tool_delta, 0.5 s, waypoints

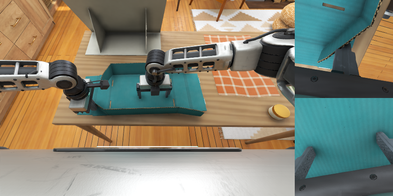R 27 508 275, 0 100 0, 100 0 4, 110. L -219 481 204, 0 100 -2, 3 -2 -100, 0. Base. Head 0 63. Camera 523, 0 89 46, 100 0 0

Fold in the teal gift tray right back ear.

R499501520500499500501 L556467501501500500500 B500500500 E501500
